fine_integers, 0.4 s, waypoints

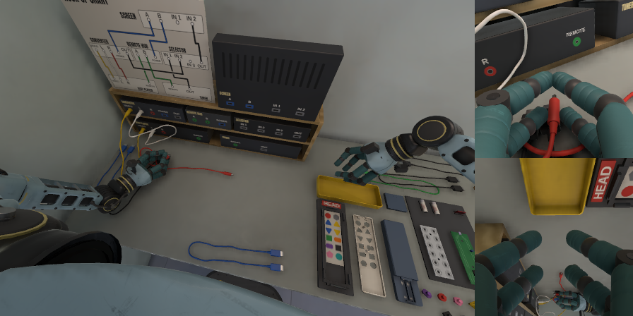R 512 -193 920, -4 50 -86, -100 -8 0, 20, tips 19 -18 131, 19 18 131, -19 18 131, -19 -18 131. L 441 408 837, 94 -31 -15, -33 -92 -19, 0, tips 19 5 132, 19 -8 133, -19 -13 131, -19 13 131. Base. Head 17 54. Camera 123 22 1421, 55 17 -81, 29 -96 0
51198,-19310,91986,-20048,18570,5389,2030,1851,-1803,13100,1857,1847,13109,-1857,1802,13129,-1857,-1829,13076,44140,40750,83687,22540,-5837,19889,0,1853,493,13221,1857,-755,13278,-1857,-1279,13116,-1857,1301,13100,0,0,0,2987,9502

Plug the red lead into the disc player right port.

51193,-19329,91967,-20046,18568,5391,2040,1851,-1797,13103,1857,1798,13112,-1857,1825,13108,-1857,-1863,13083,44132,40765,84468,22539,-5837,19891,0,1853,-929,12486,1857,1269,12142,-1857,562,12299,-1857,-527,12326,8,2,-5,2986,9502
